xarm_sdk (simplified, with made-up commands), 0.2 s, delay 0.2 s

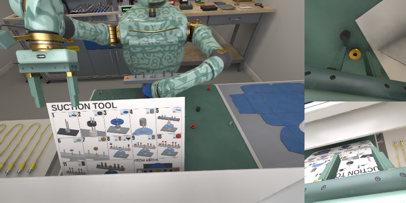R 723 -246 334, 50 -2 -87, -1 -100 2, 75. L 583 26 31, 0 -1 -100, 69 -72 1, 43. Base. Camera 986 -5 577, -72 -2 -70, 2 100 -5
right.set_servo_cartesian([722.7, -245.9, 334.4, 178.8, -29.8, 0.3])
right.set_gripper_position(580)
left.set_servo_cartesian([583.5, 26.1, 30.6, 179.6, 0.0, 44.0])
left.set_gripper_position(330)
base.move(0.0, 0.0, 0.0)

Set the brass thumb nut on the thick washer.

right.set_servo_cartesian([722.4, -245.7, 334.7, 178.8, -29.8, 0.3])
left.set_servo_cartesian([583.3, 26.7, 29.0, 179.6, 0.0, 43.5])
left.set_gripper_position(21)
